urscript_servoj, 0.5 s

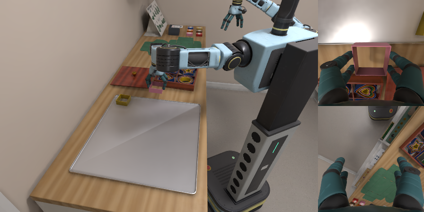R joints 96 30 -68 73 -92 115 134, 540 -179 1161, 0 0 -100, 0 100 0, 112, tips 19 -66 131, 19 66 131, -19 66 131, -19 -66 131. L joints 10 98 -24 112 -88 74 74, 378 441 945, 0 1 -100, 58 81 0, 75, tips 18 46 131, 19 -45 131, -19 -45 131, -19 46 131. Torso joints 730. Base. Camera -546 816 1589, 72 -30 -63, -39 -92 0
servoj([1.6755, 0.5216, -1.1918, 1.2748, -1.6119, 2.0084, 2.3325]) # right
rq_move(0) # right
set_thumb([0.019, -0.066, 0.131]) # right
set_index([0.019, 0.066, 0.131]) # right
set_middle([-0.019, 0.066, 0.131]) # right
set_ring([-0.019, -0.066, 0.131]) # right
servoj([0.1754, 1.7156, -0.4247, 1.9577, -1.5356, 1.2930, 1.2898]) # left
rq_move(85) # left
set_thumb([0.018, 0.046, 0.131]) # left
set_index([0.019, -0.045, 0.131]) # left
set_middle([-0.019, -0.045, 0.131]) # left
set_ring([-0.019, 0.046, 0.131]) # left
set_torso([0.730])
set_base([0.000, 0.000, 0.0000])

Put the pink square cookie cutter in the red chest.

servoj([1.6737, 0.5237, -1.1915, 1.2771, -1.6112, 2.0076, 2.3329]) # right
servoj([0.5851, 1.0366, -0.4853, 1.7609, -1.9876, 1.8007, 1.3539]) # left
rq_move(122) # left
set_thumb([0.018, 0.037, 0.131]) # left
set_index([0.019, -0.031, 0.131]) # left
set_middle([-0.019, -0.032, 0.131]) # left
set_ring([-0.019, 0.032, 0.132]) # left
set_base([0.000, 0.000, 0.0005])
